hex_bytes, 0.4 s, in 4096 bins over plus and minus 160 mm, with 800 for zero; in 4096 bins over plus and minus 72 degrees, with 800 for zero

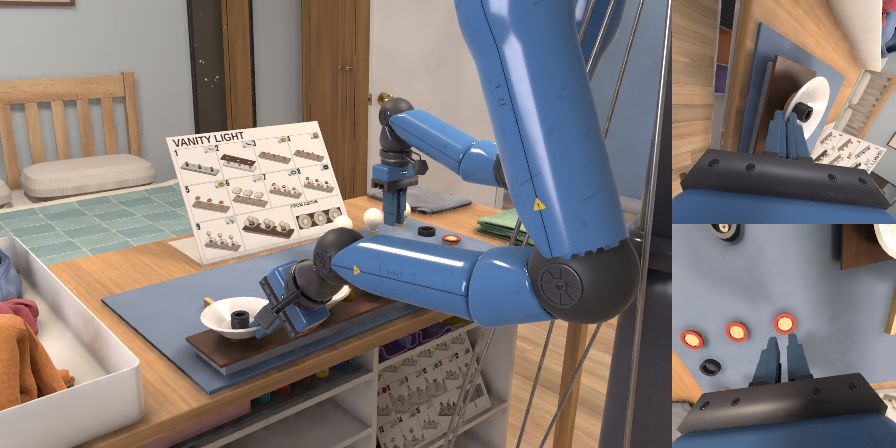R 127 412 1320, 0 100 0, -77 0 -64, 14. L -110 447 879, -53 69 48, -51 -72 47, 5. Base. Camera 1319, 0 31 95, 100 0 0

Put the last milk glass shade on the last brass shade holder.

800800800800800800D8C800800800800800800C88800800800
